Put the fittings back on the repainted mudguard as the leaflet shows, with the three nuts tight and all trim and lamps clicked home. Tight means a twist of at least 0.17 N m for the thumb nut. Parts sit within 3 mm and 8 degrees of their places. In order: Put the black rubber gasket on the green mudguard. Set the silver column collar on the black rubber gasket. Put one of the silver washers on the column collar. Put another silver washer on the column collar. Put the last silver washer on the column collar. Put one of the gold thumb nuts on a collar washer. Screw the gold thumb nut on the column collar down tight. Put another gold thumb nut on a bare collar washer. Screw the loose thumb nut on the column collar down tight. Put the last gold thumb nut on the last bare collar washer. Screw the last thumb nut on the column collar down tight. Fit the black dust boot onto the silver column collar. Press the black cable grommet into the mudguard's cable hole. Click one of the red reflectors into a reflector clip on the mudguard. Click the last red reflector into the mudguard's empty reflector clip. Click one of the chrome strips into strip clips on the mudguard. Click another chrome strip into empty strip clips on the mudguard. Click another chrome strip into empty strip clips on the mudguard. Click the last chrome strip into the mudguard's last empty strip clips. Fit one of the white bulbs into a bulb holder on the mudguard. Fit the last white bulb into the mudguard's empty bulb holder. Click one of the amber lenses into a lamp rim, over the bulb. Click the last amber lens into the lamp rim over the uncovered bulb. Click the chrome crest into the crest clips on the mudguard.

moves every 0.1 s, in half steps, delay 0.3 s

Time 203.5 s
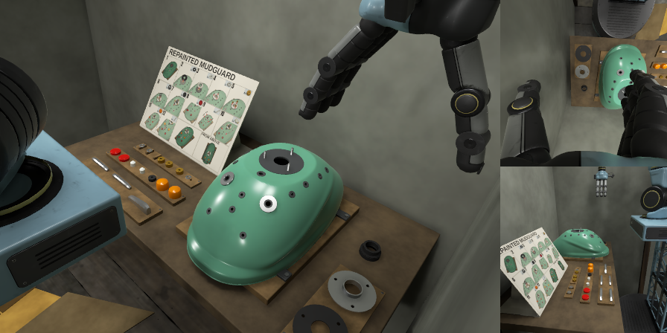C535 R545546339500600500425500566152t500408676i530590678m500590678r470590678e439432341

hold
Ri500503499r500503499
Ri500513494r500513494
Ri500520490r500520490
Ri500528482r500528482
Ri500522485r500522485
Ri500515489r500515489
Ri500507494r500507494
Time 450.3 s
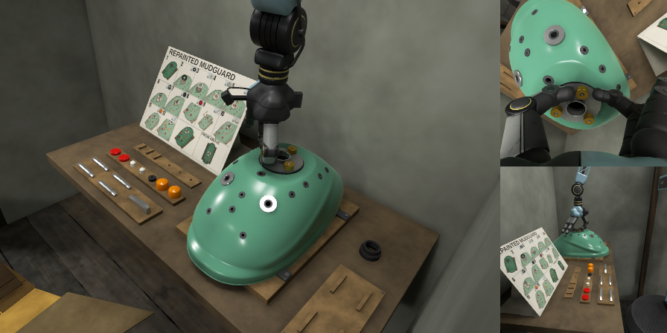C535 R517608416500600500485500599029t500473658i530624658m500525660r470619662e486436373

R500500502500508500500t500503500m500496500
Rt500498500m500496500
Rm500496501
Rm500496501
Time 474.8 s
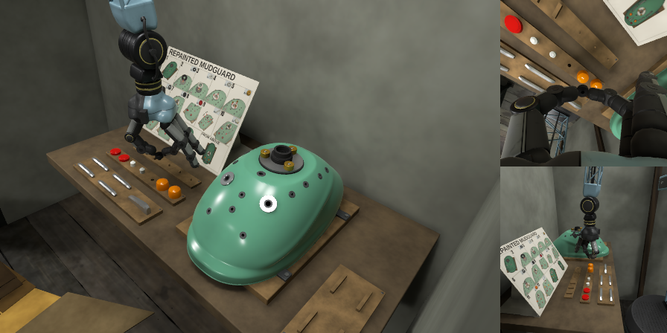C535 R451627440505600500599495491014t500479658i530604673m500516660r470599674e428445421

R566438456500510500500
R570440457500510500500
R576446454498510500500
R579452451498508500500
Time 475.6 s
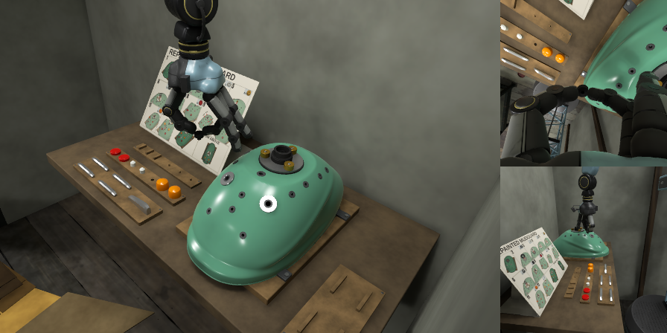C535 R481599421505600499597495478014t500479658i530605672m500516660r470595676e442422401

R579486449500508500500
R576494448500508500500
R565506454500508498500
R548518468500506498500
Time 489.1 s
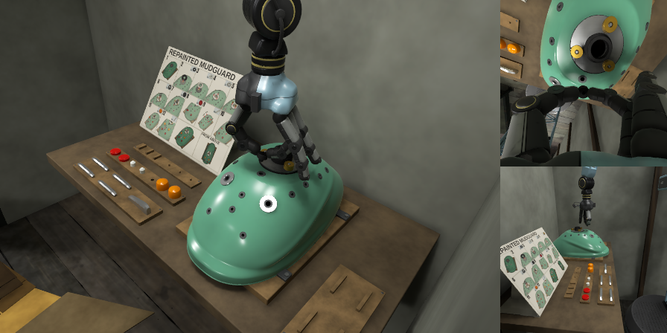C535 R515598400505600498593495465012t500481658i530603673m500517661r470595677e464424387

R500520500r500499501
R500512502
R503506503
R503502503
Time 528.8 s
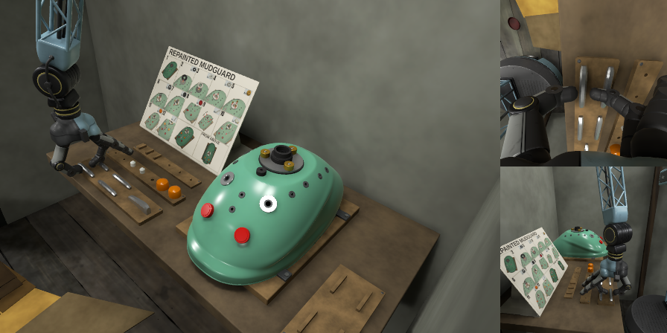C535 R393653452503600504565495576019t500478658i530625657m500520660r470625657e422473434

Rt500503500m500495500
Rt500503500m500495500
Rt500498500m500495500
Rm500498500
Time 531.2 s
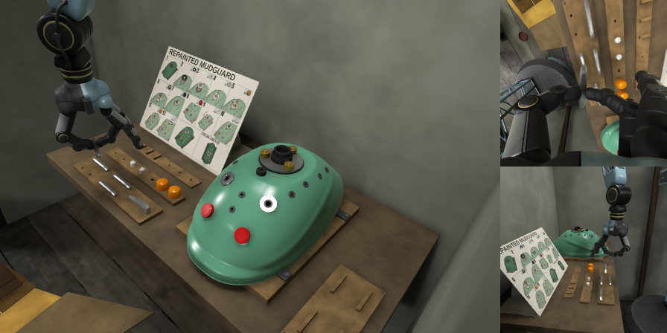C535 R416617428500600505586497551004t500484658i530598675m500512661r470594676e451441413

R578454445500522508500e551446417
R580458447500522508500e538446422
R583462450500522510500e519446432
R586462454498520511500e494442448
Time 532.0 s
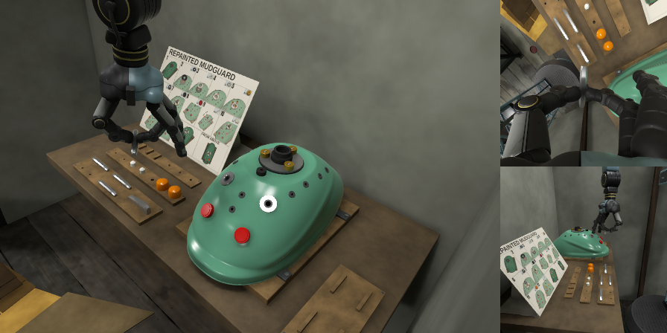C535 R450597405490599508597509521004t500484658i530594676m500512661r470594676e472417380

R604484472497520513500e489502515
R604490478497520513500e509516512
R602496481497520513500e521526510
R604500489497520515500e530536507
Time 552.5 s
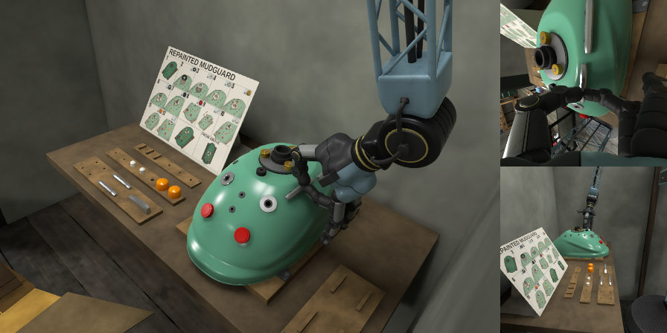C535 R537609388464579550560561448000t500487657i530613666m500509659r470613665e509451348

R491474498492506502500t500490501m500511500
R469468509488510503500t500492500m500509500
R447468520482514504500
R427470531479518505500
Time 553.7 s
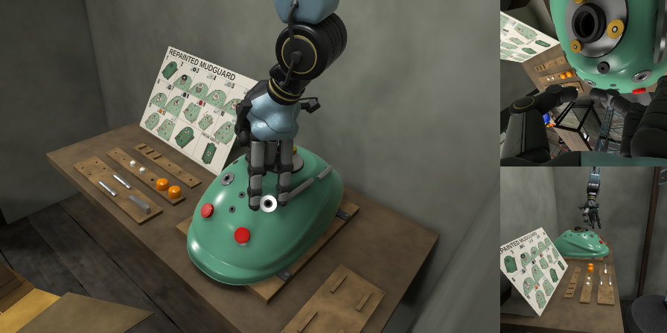C535 R503597402471590533532541415019t500478658i530625657m500520661r470625657e486427371

R405518544482526504500
R407522544482528504500
R409526543482528502500e439510563
R409534543484528502500e442520562
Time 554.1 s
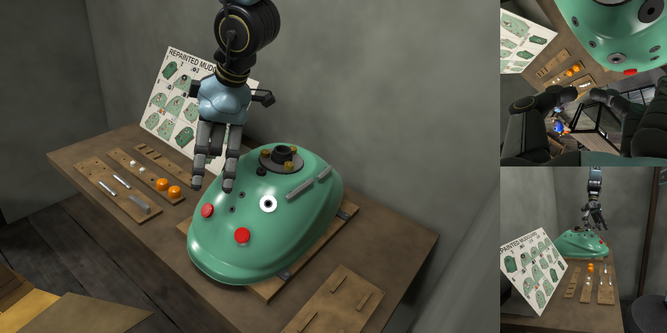C535 R482599411475594524512528405019t500478658i530625657m500520661r470624657e473423385

R410540545486528501500
R416546544486528501500
R419548541488528501500
R419550541488528503500
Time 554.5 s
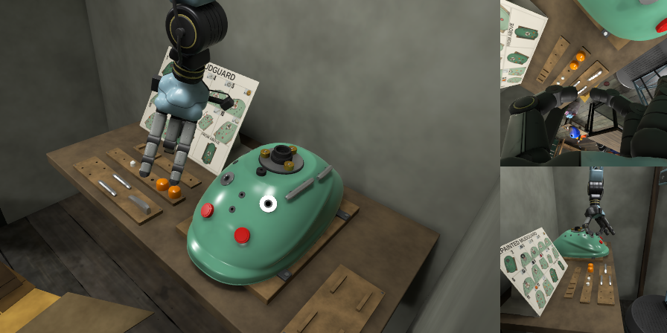C535 R462606420477596518490516402019t500478658i530625657m500520661r470624657e460425398

R422550536490528502500
R426556535490528500500e466554547
R428564537490528502500e462560550
R428568537492530502500e460566548
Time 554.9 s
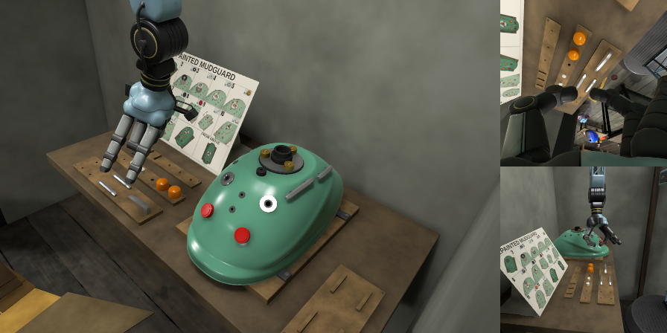C535 R444617429479597513469506405019t500478658i530625657m500520661r470624657e451434409

R434568534492530502500e459564544
R446568525494526501500e453568544
R461570517496522501500e452568542
R478558511498518500500e462560531
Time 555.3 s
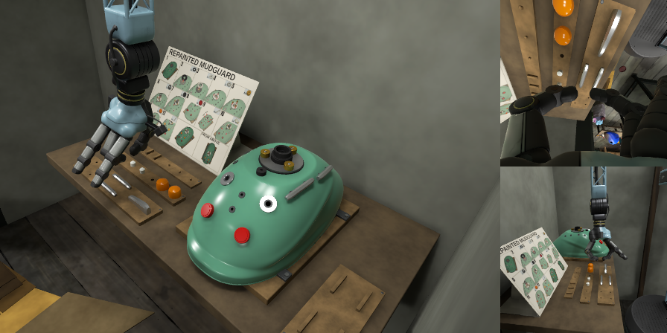C535 R428632437480598510448498414019t500478658i530625657m500520661r470624657e444447419

R489540507498512500500e479538517
R496520501
hold
R500500500
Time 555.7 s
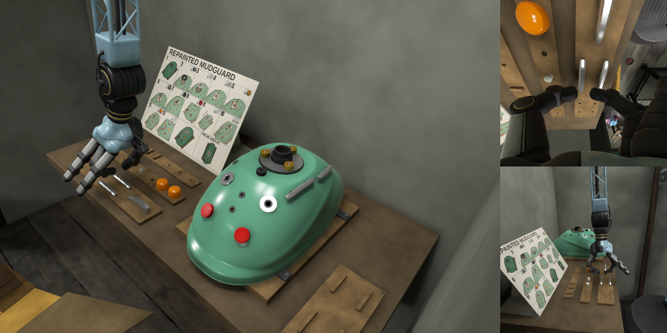C535 R421645440481598509435495424019t500478658i530625657m500520661r470624657e437461427

hold
hold
hold
R504518499
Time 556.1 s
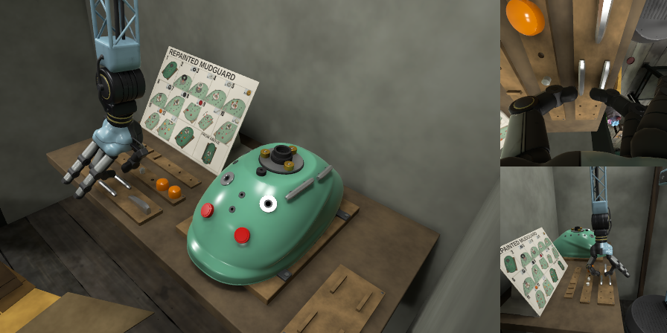C535 R420647441481598509434495425019t500478658i530625657m500520661r470624657e436464428

R506534501
R506530501
R502516500
R500508498
hold
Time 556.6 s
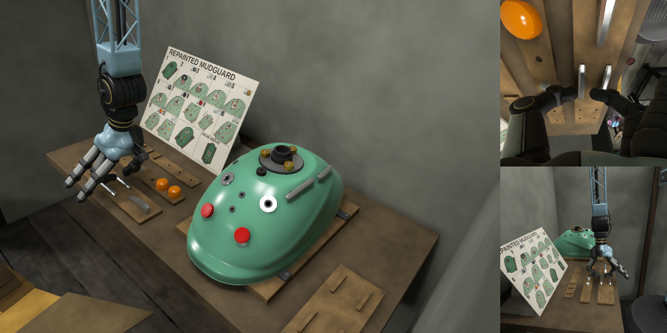C535 R421651440481598509435494425019t500478658i530625657m500520661r470624657e436468429

hold
Rt500502500m500498500
Rt500505500m500494500
hold
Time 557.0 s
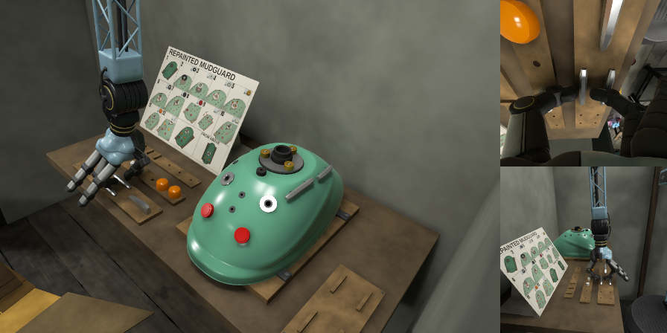C535 R421653440481598509435495425019t500478658i530625657m500520661r470624657e436470429

Rt500504500m500494499
Rt500503500m500494499
Rt500503500m500495500
Rt500504500m500495500
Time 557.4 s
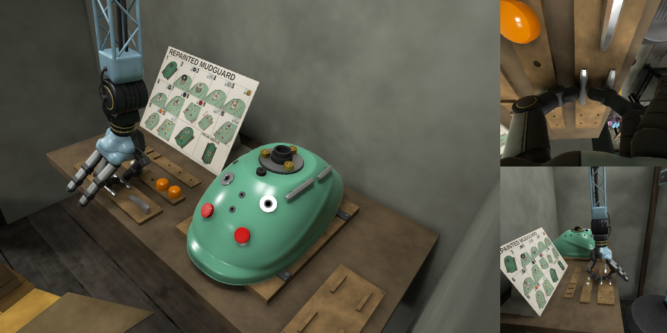C535 R421653441481598509435495425010t500482658i530625657m500515661r470624657e435470429

Rt500500499m500499499
Rt500501498i500497503m500496497r500498501
Rt500502498i500493506m500495497r500495504
R500498500t500503498m500494497r500494505
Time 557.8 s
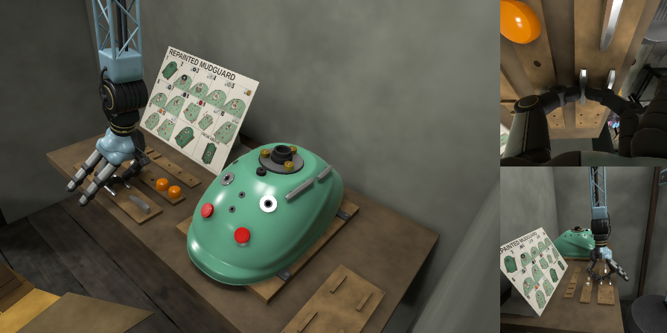C535 R421653441481598509435495425005t500484659i530625657m500512661r470624657e435470429

R500494500t500504498i500493506r500492506
R500488502i500492506m500493497r500492506
R500482502t500503499i500492506m500496498r500492506
R502478500i500496503r500492505
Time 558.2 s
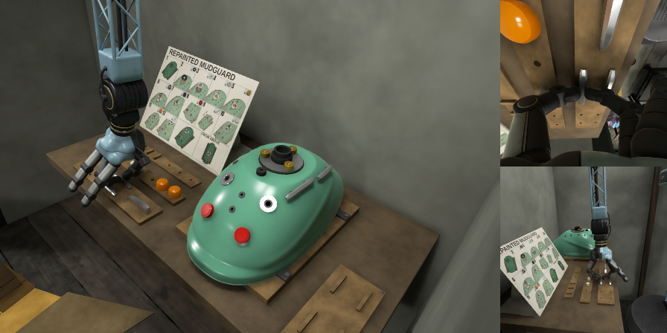C535 R421653441481598509435495425005t500483658i530619662m500511660r470619661e435470429

R508470498499492496500i500497502r500493505
R516460496496484493500r500495503
R522456497494480491500i500499500
R528456496493478489500t500503498i500498501m500495498r500498501
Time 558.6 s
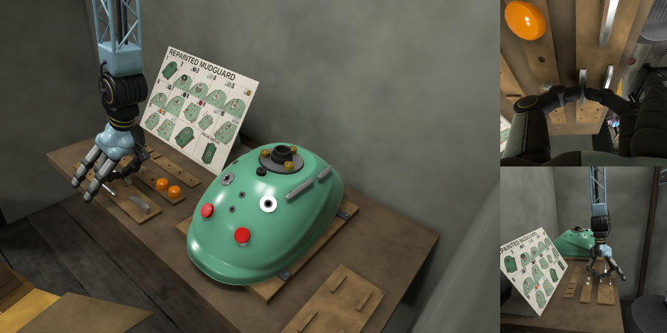C535 R422649441481598509435495424005t500483658i530612667m500511660r470609668e436466428

R534452494493476489500t500504498i500496503m500494497r500496502e590466447
R537444493491472488500t500504497i500492505r500494503e586466444
R541442493489470488500t500505497m500493496r500493504e579468443
R546442494489468488500i500496502m500492496r500493503e562470449
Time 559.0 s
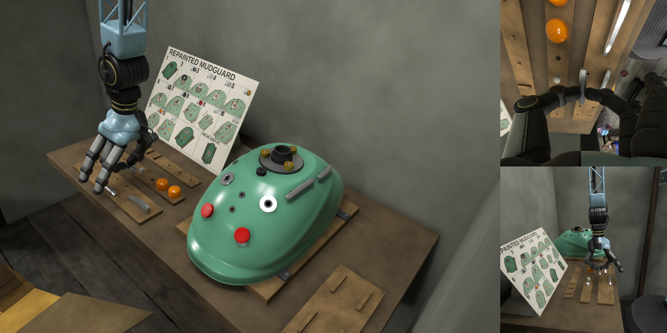C535 R427639440488599503448497415005t500483658i530610669m500511660r470606671e447458422

R546444494487468489500i500497502r500495503e546472457
R546446494487470489500i500496502r500496502
R548446493485470489500
R549448489484468491500i500499500
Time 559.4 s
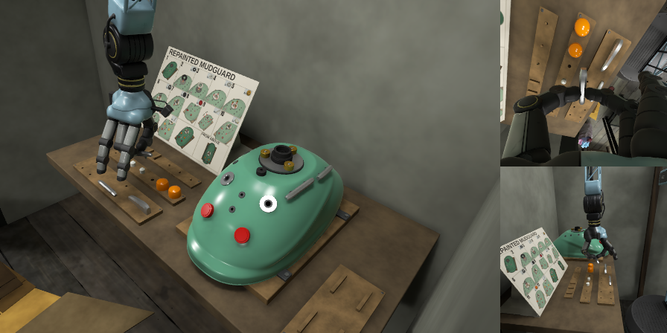C535 R437626438498600494469494405005t500483658i530602673m500511660r470598675e462450411

R551448490484468491500i500498500
R553450490484470491500
R553450490484470491500i500496501
R553456490482470492500
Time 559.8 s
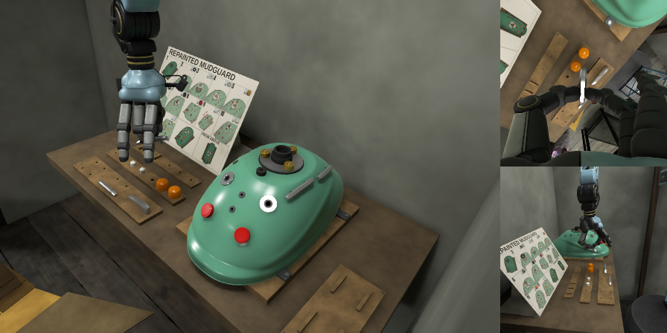C535 R448614436508598484492485401005t500483658i530599675m500511660r470595676e468443403

R555460489482470494500
R559462489480472494500
R562466484480472494500
R564472483478472495500
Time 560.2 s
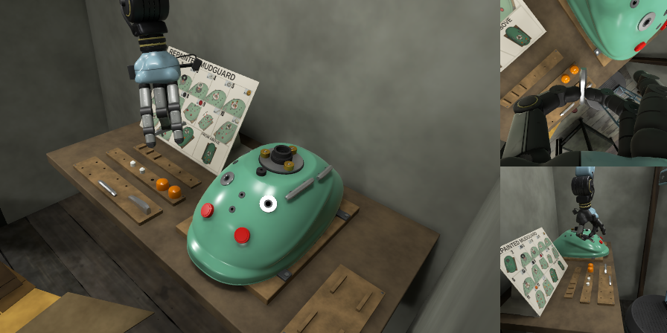C535 R460604434518595475513473405004t500483658i530595676m500511660r470595676e470438399

R566478483478472495500
R569488480477472497500
R569498478477472497500
R566512477477472497500
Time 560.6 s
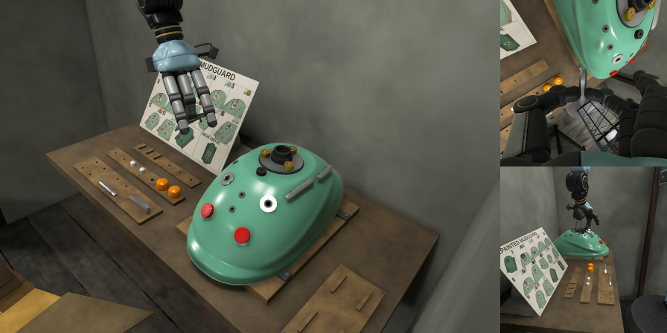C535 R474596430528590466532458415004t500483658i530595676m500511660r470595676e472436396

R563524478477474497500
R556536475475476498500
R546542477479478499500
R531538485485484499500
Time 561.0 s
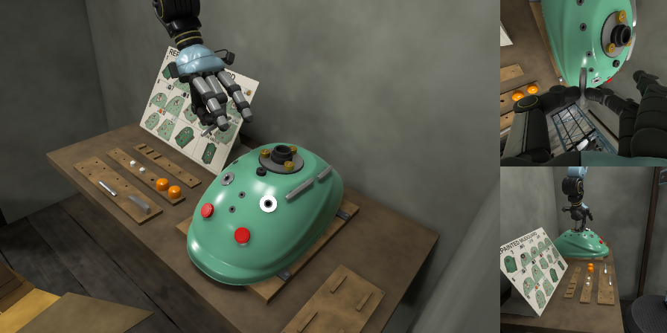C535 R489597425537583458548444432004t500483658i530595676m500511660r470595676e474439396

R516526490491490498500
hold
R500502500t500503498i500500501m500494497
R500500500500500500500t500502499i500503499m500496498r500503498
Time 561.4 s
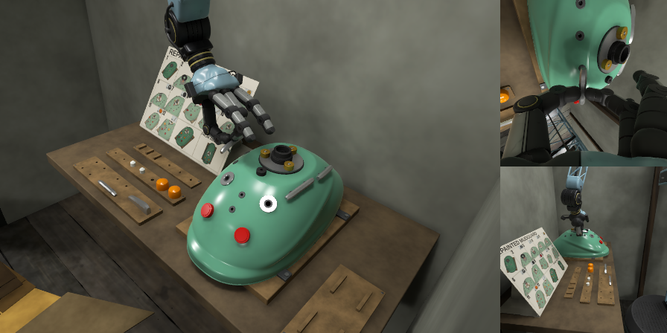C535 R498605421543577452557436448004t500483658i530595676m500511660r470595676e476449399

Ri500507497r500507497
Ri500508496r500509496
R503504497i500508496r500508496
R511512493
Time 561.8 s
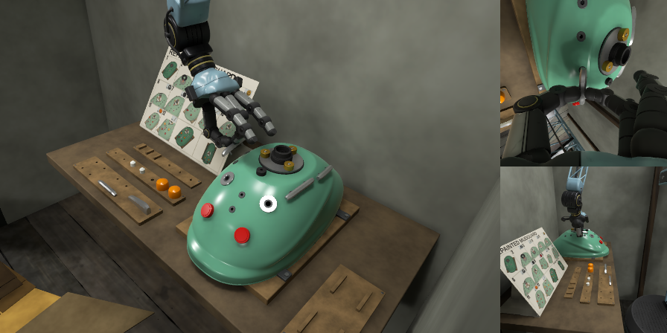C535 R499606421544576452557435450005t500483658i530596676m500511660r470596676e476451400

R515518493502502500500i500504498r500503498
R511516493
R507510496
R504504501
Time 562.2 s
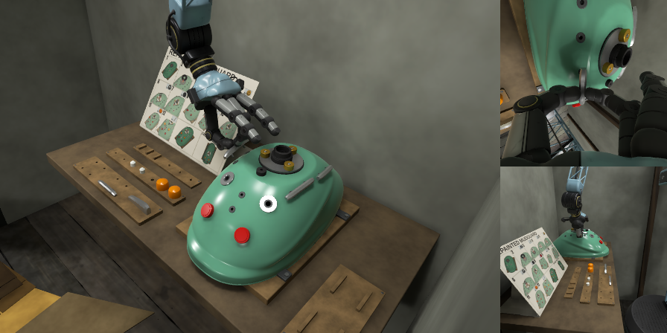C535 R500607420544576452557435449005t500483658i530605671m500511660r470605671e477452400

R504500501
R504498499t500503498
R501500496i500498501m500495497r500498501
R499502496t500504498i500496502m500494497r500496502
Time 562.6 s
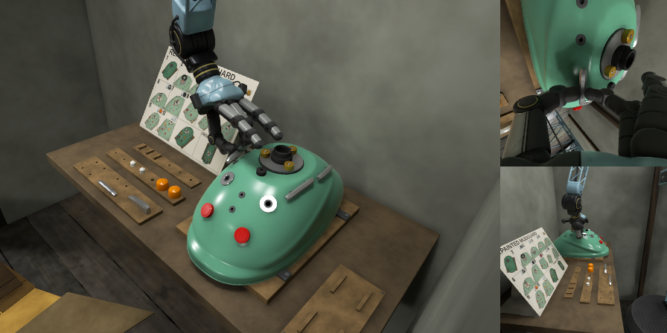C535 R502609420544576452556435449005t500483658i530607670m500511660r470606671e478454400

R498504500t500503498i500495503m500495497r500495503
R499502504t500502499m500496498
R501502504i500500499r500501500
R504504499i500503498r500503498
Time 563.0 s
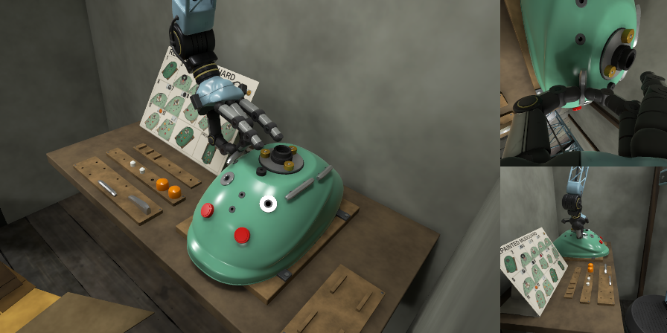C535 R502610419544576452556435449005t500483658i530604672m500511660r470604672e478454400

R507506496t500503498i500503498
R507508494i500501499r500501499
R503508497t500502499i500501500r500501499
R503506497m500495497
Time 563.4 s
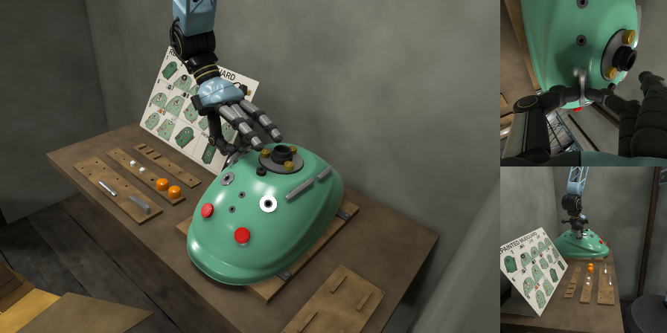C535 R502610419544576452556435449005t500483658i530604672m500511660r470604672e478455400

Rt500503499i500499501m500494497r500499500
Ri500496502m500493497r500496502
Ri500495502m500492496r500494503
Rt500504498i500495503r500494504
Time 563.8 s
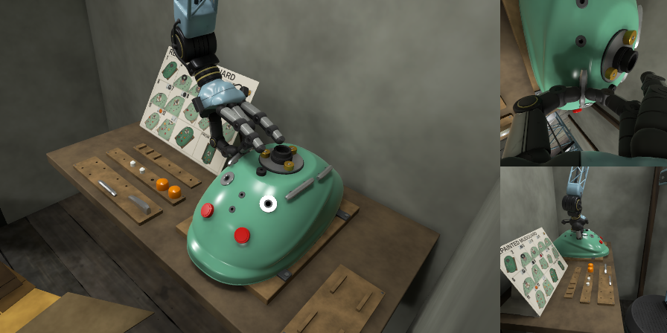C535 R503611419544576452556435449005t500484658i530606671m500512660r470605671e478455400

Ri500494503m500491495r500494503
R502502498t500503499i500495503m500492497
R498498500m500493497
R495494503i500499500m500494497r500501500
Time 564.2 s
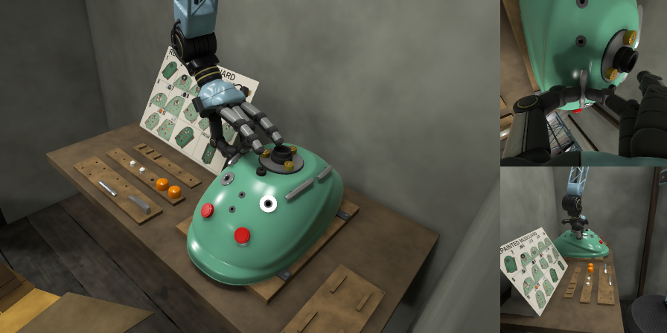C535 R503611419544576452556435449005t500484657i530600674m500512660r470599674e478455400

R493490504t500502499i500503498m500496497r500504498
R491488506i500506496r500506497
R491486506i500508496r500507496
R495490503i500508496m500499500r500507496
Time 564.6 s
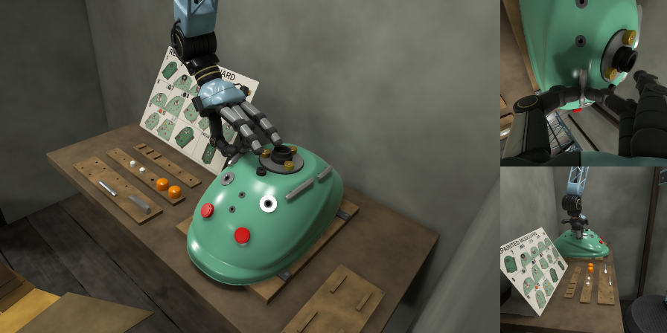C535 R502610419544576452556435449005t500483658i530596676m500511660r470597675e478455400

R498494500i500506497r500506497
Rt500502501i500521485m500500503r500522485
Rt500504501m500499502
Rt500505501
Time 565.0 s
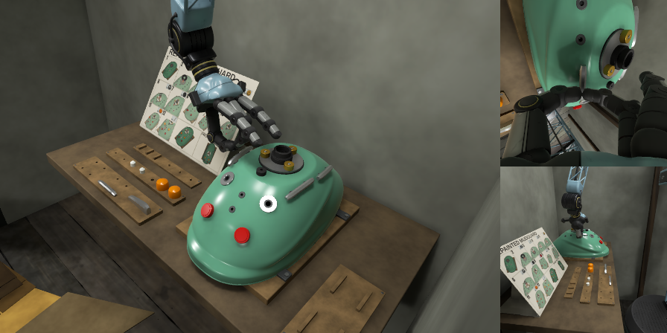C535 R501608420544576452556435449000t500485657i530605671m500508658r470604671e477453400

R490496502502502500500t500497500m500506500
R475486506508508498500t500493500m500510500
R455482510516516496500t500490500m500511500
R435488513522522497500t500493499
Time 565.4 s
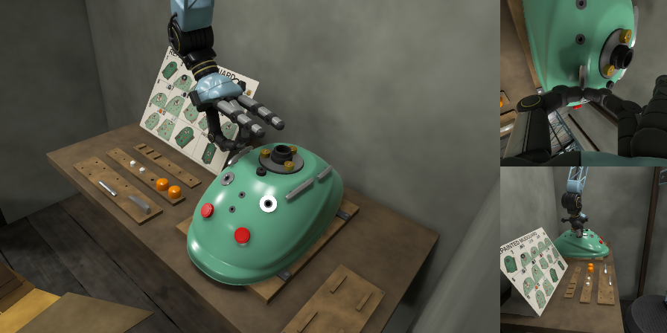C535 R501608420544576452556435448000t500488659i530624658m500508660r470624658e477453400

R423496513524526497500
R423502513524528497500
R424508515522528499500t500499500
R425514513522528499500
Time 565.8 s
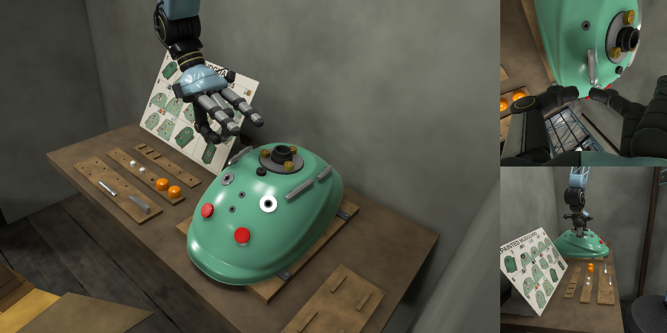C535 R489605423540581457547442434017t500479658i530624657m500519660r470625657e475447400

R427518511522530499500
R427518511523530501500e479494515
R426520509521530501500
R428524508521530501500
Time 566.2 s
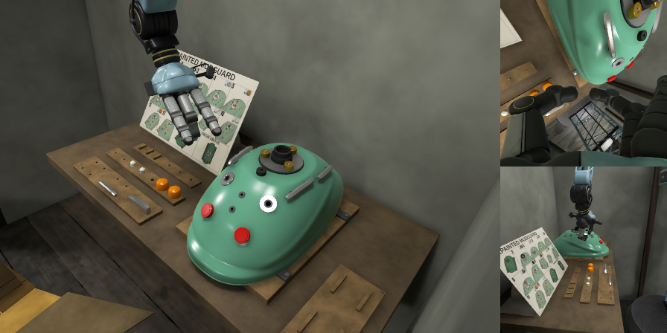C535 R472608426534587464529454416019t500478657i530624657m500520660r470625657e470444402

R428526506521530501500
R428526506519530504500
R428526506519530504500
R430528508519530504500
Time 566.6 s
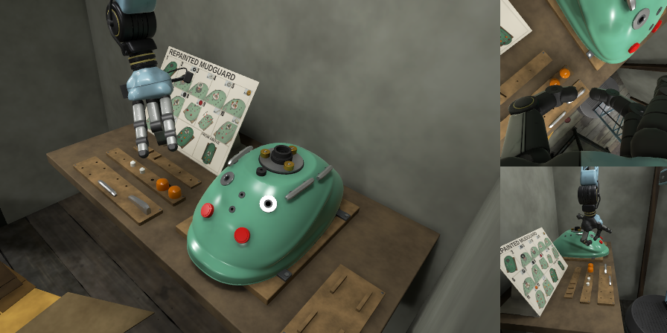C535 R456613428526592472508469405019t500478658i530624657m500520660r470625657e465444406

R430532510517532504500
R432536509516532507500
R434538509516532507500
R436540506516532507500
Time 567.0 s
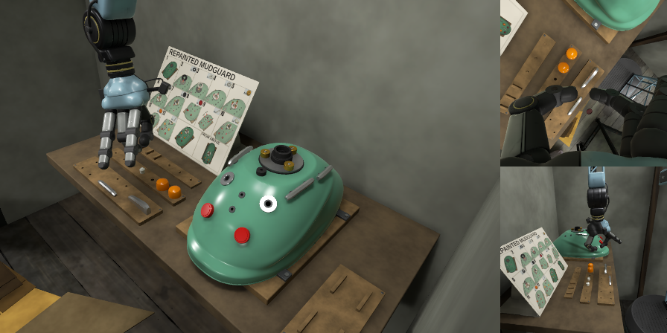C535 R440619430519596480485483403019t500478658i530624657m500520660r470625657e459445411

R438542506516532507500
R442546505516530507500e467532528
R449552501514530509500e494546518
R457558502514532509500e520560508
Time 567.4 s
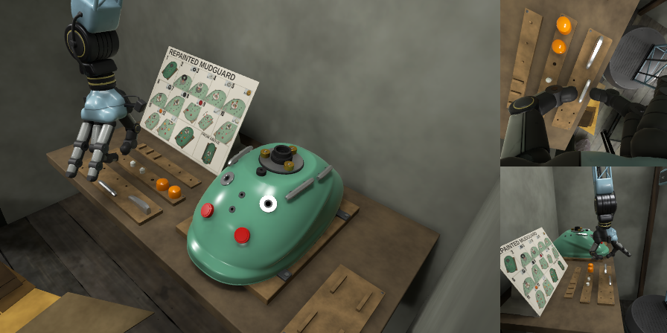C535 R425628432511599488462493408019t500478658i530624657m500520660r470625657e452450417

R469558501512530509500e535568500
R486550501510522508500
R497536503507512505500
R500518502
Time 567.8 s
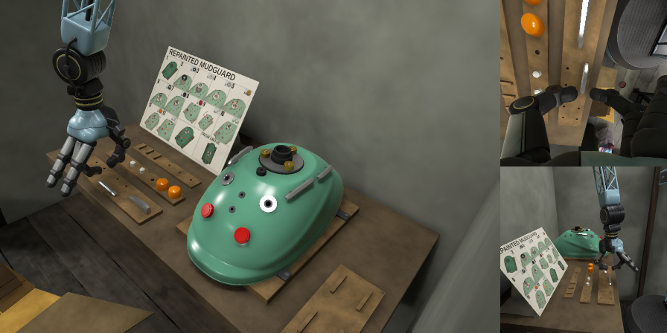C535 R414640432503600496441499419019t500478658i530624657m500520660r470625657e449460421

hold
hold
hold
hold
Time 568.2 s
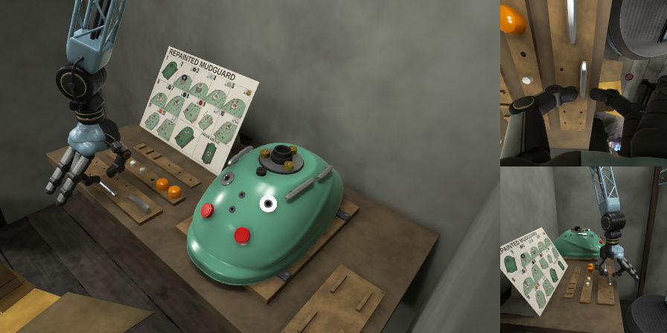C535 R413646433500600500435500424019t500478658i530624657m500520660r470625657e455470421

hold
R502500498
hold
hold
hold
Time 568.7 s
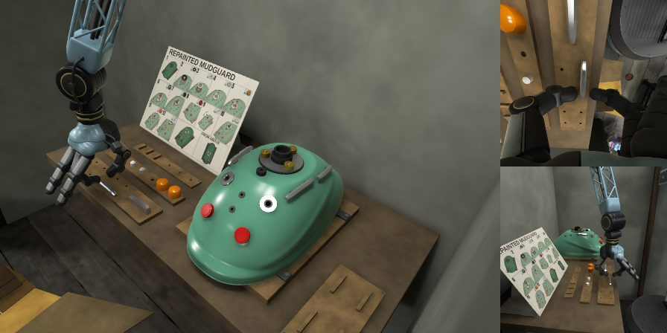C535 R413646433500600500435500424019t500478658i530624657m500520660r470625657e456470420

R503520497
R505538497
R505534497500502500500
R502520500
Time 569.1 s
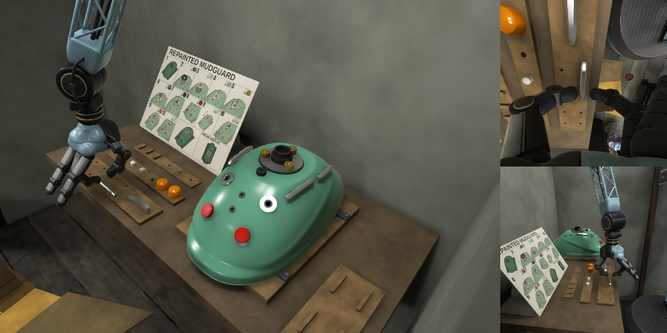C535 R413646433500600500435500424019t500478658i530624657m500520660r470625657e456471420

R500508500
hold
hold
Rt500502500m500498499
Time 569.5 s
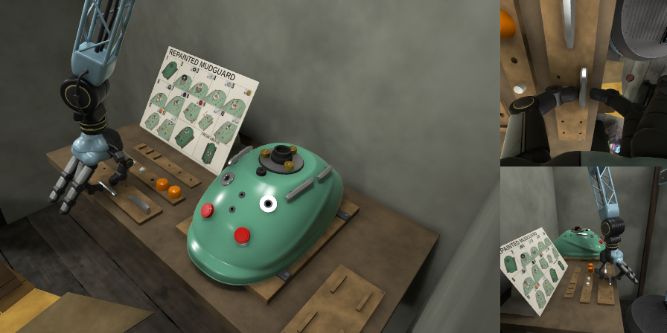C535 R414653432500600500434500425019t500478658i530624657m500520660r470625657e458477420

Rt500505500m500495499
Rm500495500
Rt500504500m500495500
Rt500503500m500495500
Rt500503500m500495500
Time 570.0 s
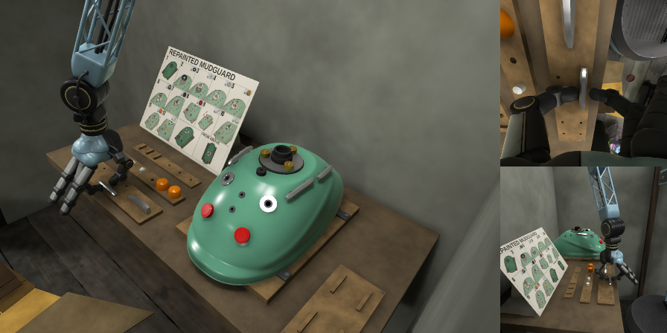C535 R414653432500600500434500425016t500479658i530624657m500518660r470625657e458478420

Rt500503500m500495500
Rt500499500m500499500
Rt500501499i500498502m500497498r500499501
Rt500502498i500493506m500496497r500496503
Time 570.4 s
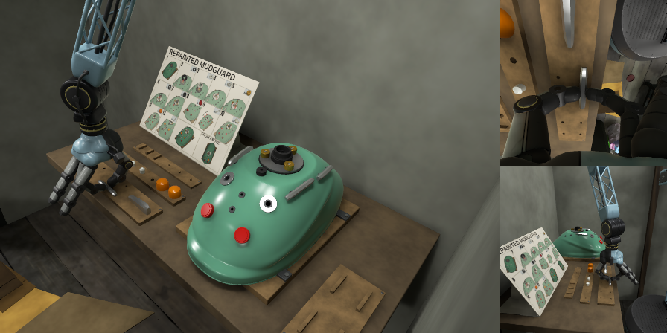C535 R414653432500600500434500425006t500483658i530624657m500513660r470625657e458478420

Rr500494505
R500494500t500503498i500493506m500495498r500494505
R500488500i500493505r500492506
R500482500t500504498r500492506
